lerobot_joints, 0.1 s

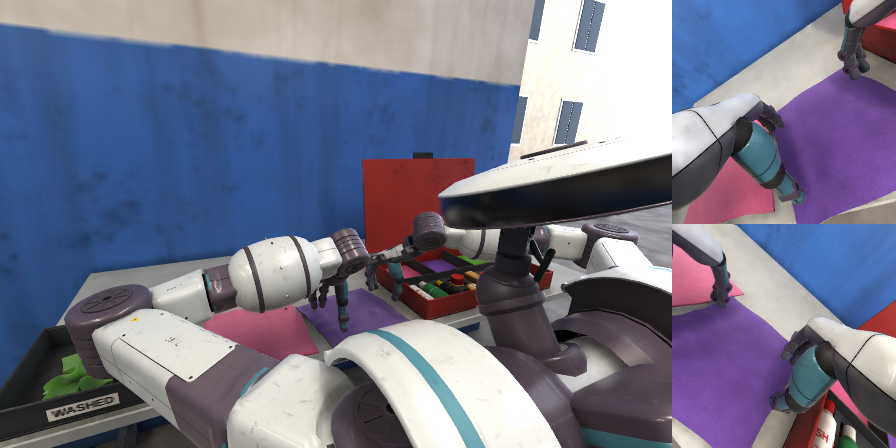R joints 127 61 -88 124 65 -65 49, 703 -174 886, 1 2 -100, 94 34 2, 65, tips 21 15 153, 30 101 155, 6 101 155. L joints 119 38 -80 127 53 -99 90, 656 28 878, -2 -2 -100, -99 -12 2, 115, tips 21 11 152, 30 -122 154, 6 -127 154. Torso joints 277. Base. Camera -59 343 1361, 87 -40 -28, -41 -91 2
{"right_j1.pos": 127.1, "right_j2.pos": 60.9, "right_j3.pos": -88.0, "right_j4.pos": 123.5, "right_j5.pos": 64.6, "right_j6.pos": -64.6, "right_j7.pos": 49.1, "right_grip.pos": 55, "right_thumb_x.pos": 21.2, "right_thumb_y.pos": 15.1, "right_thumb_z.pos": 153.1, "right_index_x.pos": 29.8, "right_index_y.pos": 100.8, "right_index_z.pos": 154.5, "right_middle_x.pos": 5.6, "right_middle_y.pos": 100.6, "right_middle_z.pos": 154.6, "left_j1.pos": 119.5, "left_j2.pos": 37.7, "left_j3.pos": -80.1, "left_j4.pos": 127.0, "left_j5.pos": 53.0, "left_j6.pos": -98.8, "left_j7.pos": 90.4, "left_grip.pos": 96, "left_thumb_x.pos": 21.4, "left_thumb_y.pos": 10.7, "left_thumb_z.pos": 152.4, "left_index_x.pos": 29.8, "left_index_y.pos": -121.8, "left_index_z.pos": 154.3, "left_middle_x.pos": 5.8, "left_middle_y.pos": -126.7, "left_middle_z.pos": 154.1, "t1.pos": 277.1, "forward.pos": 0.0, "left.pos": 0.0, "turn_left.pos": 0.0}

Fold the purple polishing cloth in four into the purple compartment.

{"right_j1.pos": 127.1, "right_j2.pos": 60.9, "right_j3.pos": -88.1, "right_j4.pos": 123.5, "right_j5.pos": 64.5, "right_j6.pos": -64.5, "right_j7.pos": 49.1, "right_grip.pos": 55, "right_thumb_x.pos": 21.0, "right_thumb_y.pos": 15.5, "right_thumb_z.pos": 153.1, "right_index_x.pos": 29.9, "right_index_y.pos": 101.1, "right_index_z.pos": 154.5, "right_middle_x.pos": 5.6, "right_middle_y.pos": 101.0, "right_middle_z.pos": 154.4, "left_j1.pos": 120.0, "left_j2.pos": 38.5, "left_j3.pos": -80.6, "left_j4.pos": 126.9, "left_j5.pos": 52.6, "left_j6.pos": -96.5, "left_j7.pos": 89.1, "left_grip.pos": 82, "left_thumb_x.pos": 21.4, "left_thumb_y.pos": 1.0, "left_thumb_z.pos": 152.9, "left_index_x.pos": 29.8, "left_index_y.pos": -111.4, "left_index_z.pos": 154.3, "left_middle_x.pos": 5.8, "left_middle_y.pos": -116.1, "left_middle_z.pos": 154.1, "t1.pos": 277.7, "forward.pos": -0.1, "left.pos": 0.1, "turn_left.pos": 0.0}
